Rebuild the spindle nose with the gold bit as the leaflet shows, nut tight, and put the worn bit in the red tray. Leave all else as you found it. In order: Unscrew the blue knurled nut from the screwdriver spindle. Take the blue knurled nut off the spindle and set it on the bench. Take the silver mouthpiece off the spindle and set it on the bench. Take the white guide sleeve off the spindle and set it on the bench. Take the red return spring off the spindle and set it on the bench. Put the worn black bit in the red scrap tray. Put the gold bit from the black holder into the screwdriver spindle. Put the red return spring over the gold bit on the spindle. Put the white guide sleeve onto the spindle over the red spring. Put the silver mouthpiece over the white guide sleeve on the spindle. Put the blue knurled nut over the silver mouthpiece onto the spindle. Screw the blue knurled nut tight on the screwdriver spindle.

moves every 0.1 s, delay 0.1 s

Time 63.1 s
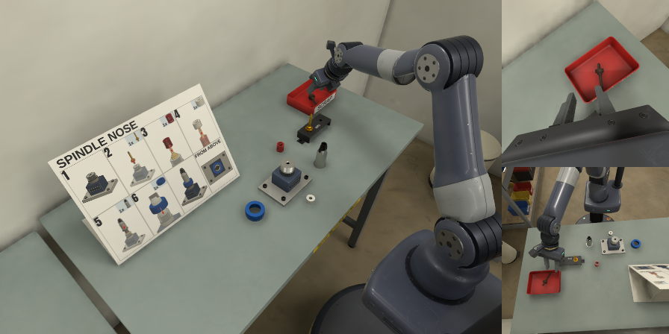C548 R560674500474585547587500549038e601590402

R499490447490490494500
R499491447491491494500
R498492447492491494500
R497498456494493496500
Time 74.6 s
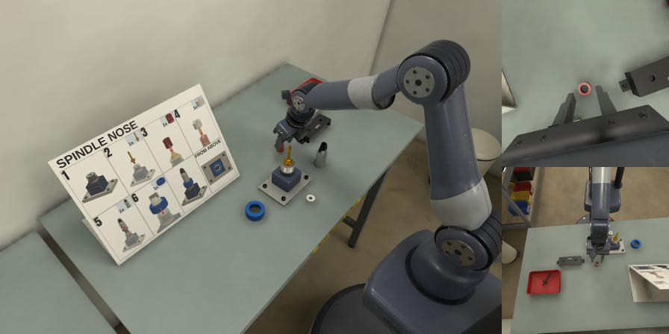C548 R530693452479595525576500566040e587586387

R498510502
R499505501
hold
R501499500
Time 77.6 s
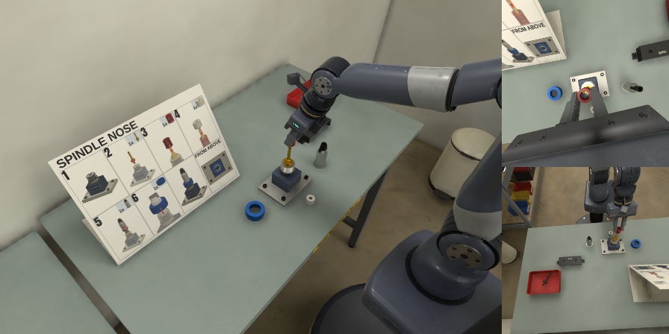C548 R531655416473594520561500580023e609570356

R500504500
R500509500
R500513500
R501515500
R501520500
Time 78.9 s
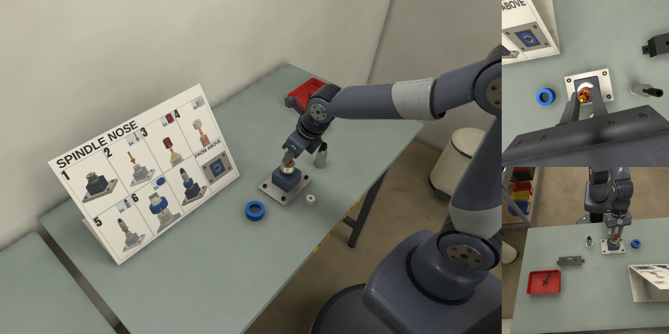C548 R530672416473594520561500580023e603572361

R501502500499500499517
hold
R500501501500500500500
hold
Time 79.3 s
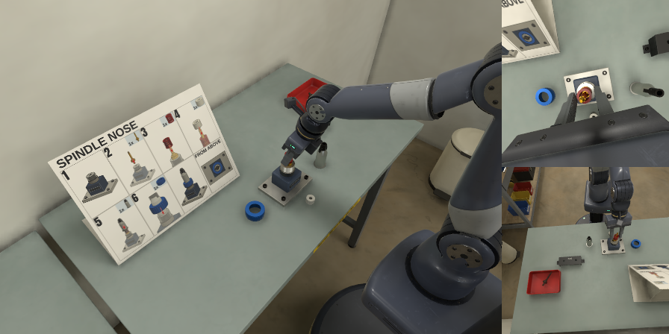C548 R530673416474595520561500580039e603572361

R501499500
hold
R503492498
R506479495
R511468492
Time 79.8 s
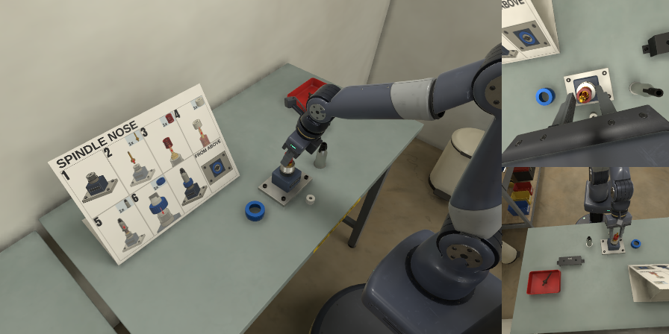C548 R531671416474594520561500580040e604572360

R515463489
R519478485
R523508480499499499500
R524532479
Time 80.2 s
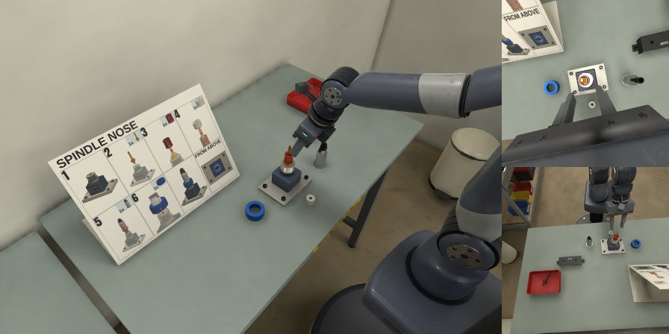C548 R537659411473594520561500580040e614569352

R523541480499499498500
R521542482499499498500
R518542483499499499500
R513537487499499499500
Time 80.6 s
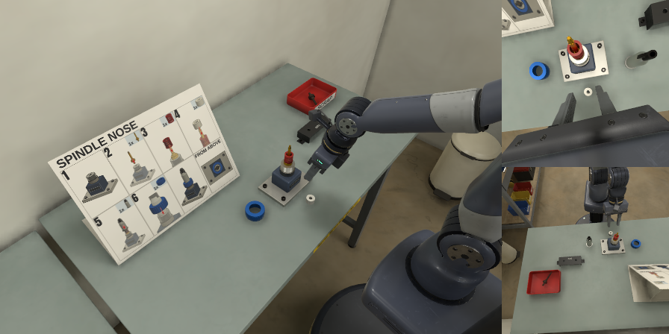C548 R546675402476595518559500581040e616569351

R507528494
R503518498
R501508500
hold
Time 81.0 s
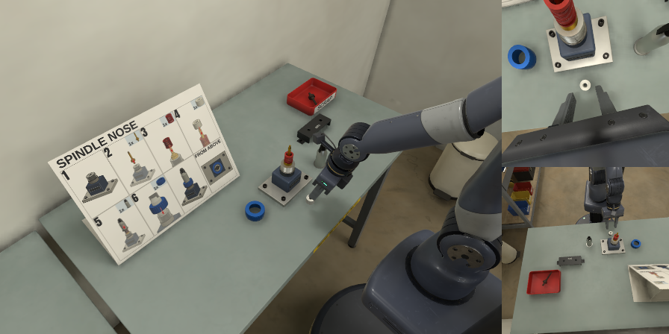C548 R550688398476596517559500581040e611570354

hold
hold
R498510502
R495519504
R495521504
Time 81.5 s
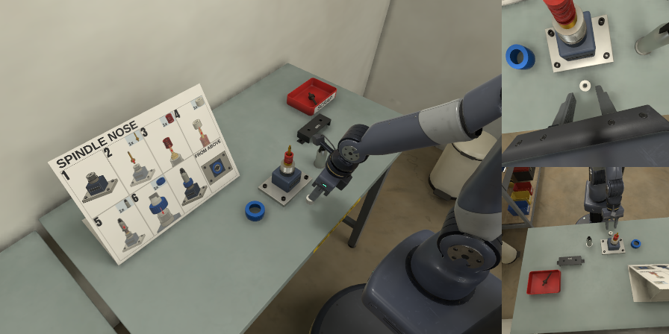C548 R549690399476596517559500581040e609570356

R496516503
R498512502
R499509502
R500505501
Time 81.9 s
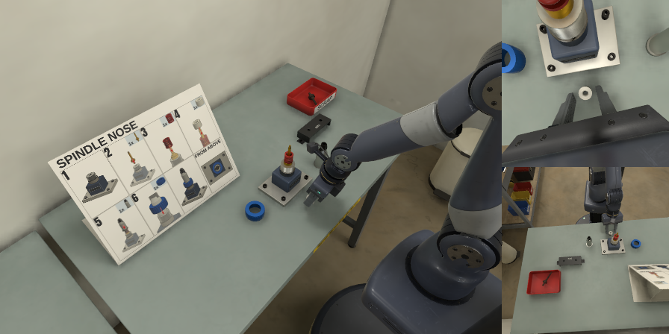C548 R547697400476596517559500581040e601572361

hold
hold
R501500500500500500471
hold
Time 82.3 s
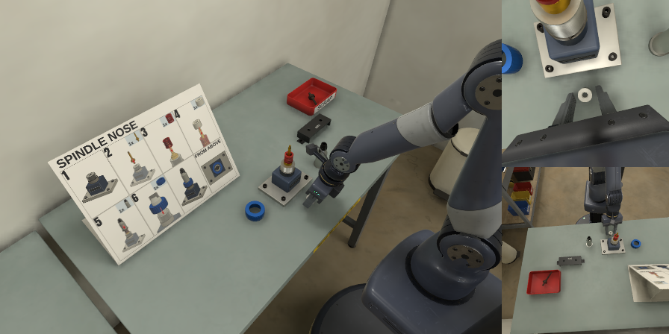C548 R547699400476596517559500581040e600573362

hold
R500499500
hold
hold
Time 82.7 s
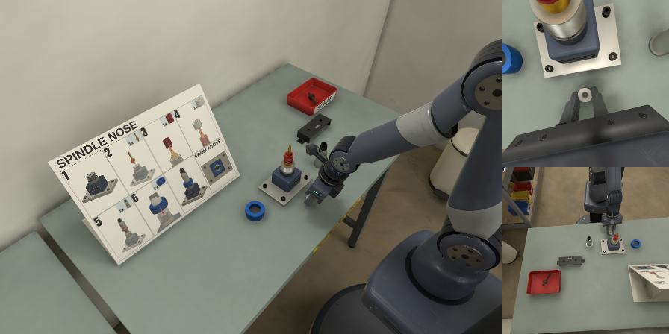C548 R547699400476596517559500581024e600573362

R501498500
R501492500
R501483501
R499471502
R498460503
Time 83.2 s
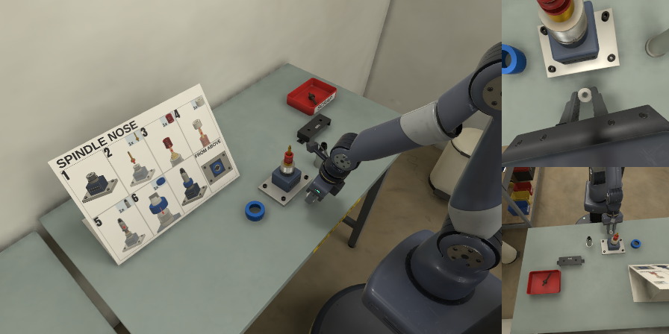C548 R547695401476596517559500581024e603572360

R496454505
R493453507499501500500
R489454511
R485457514
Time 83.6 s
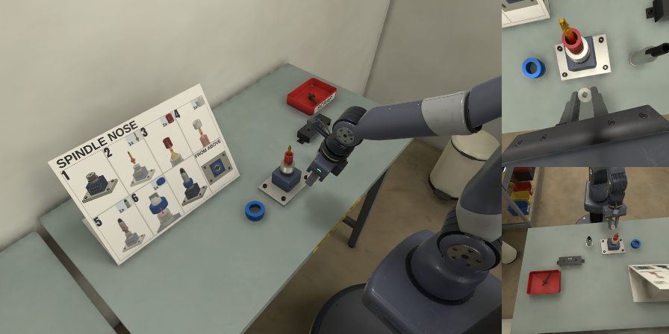C548 R545676403476596517559500581024e614569353

R481460518500501500500
R478464521
R476472523
R478482521
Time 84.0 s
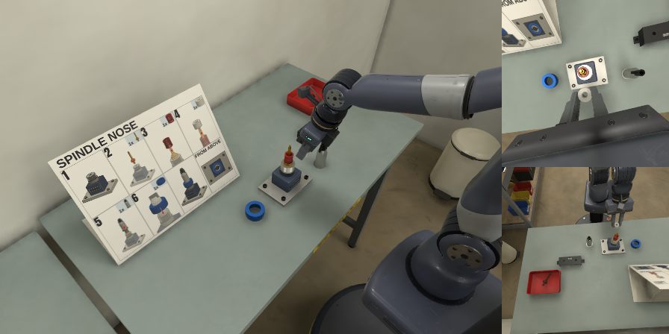C548 R537658410477596517560500580024e613569353

R486496513
R495506505
R499506501
R501502500
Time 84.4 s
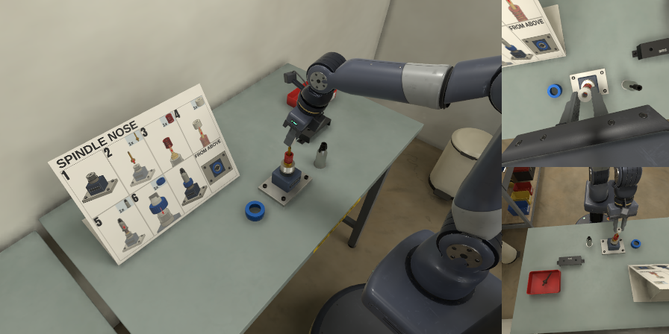C548 R530655416477596517560500580024e607571358

hold
hold
R501503500
R501507499
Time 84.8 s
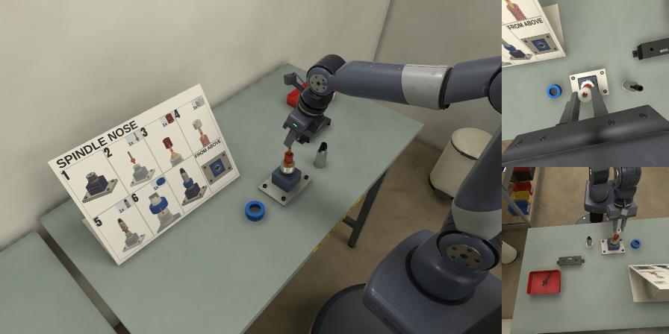C548 R530656416476596517560500580024e607571358

R501510499
R501510500
R501513501
R501517500
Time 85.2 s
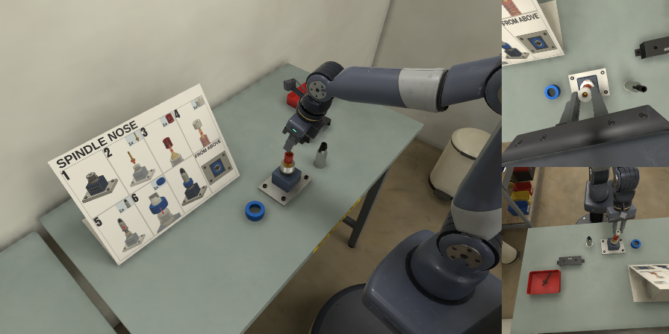C548 R530661416476596517560500580024e606571358

R500514500
R501509500
R501505500
hold
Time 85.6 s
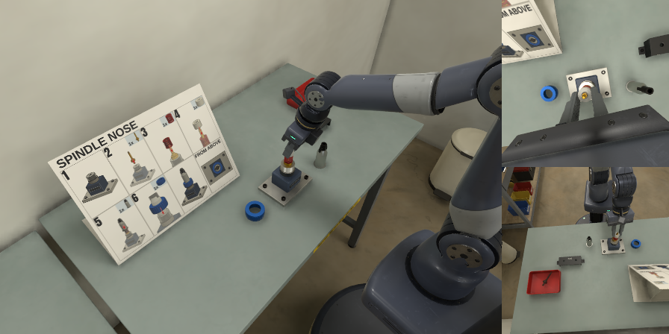C548 R530666416476596517560500580024e604572360

hold
R501501500500501499523
hold
R501501500500500500500
hold
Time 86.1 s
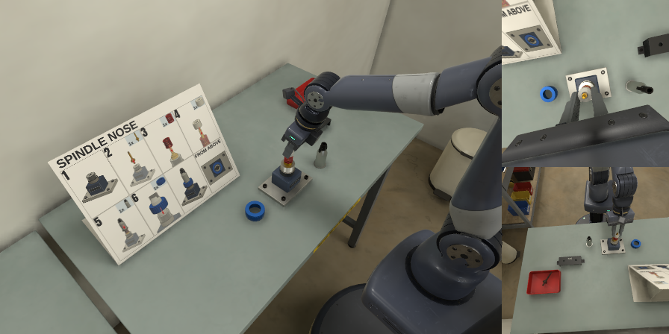C548 R530666416477596518561500579024e604572360

hold
hold
hold
hold
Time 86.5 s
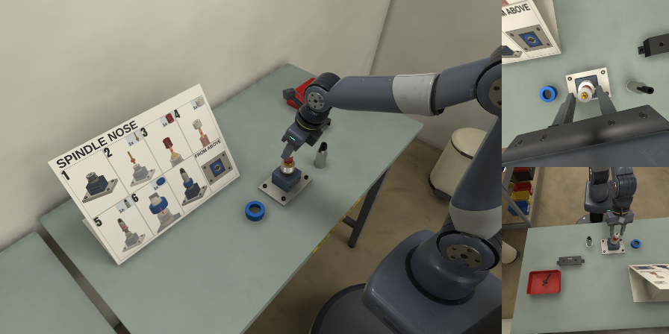C548 R531667416477596518560500580045e604572360

R502491498
R506477495
R517473499500502500500
R532484510500506500500
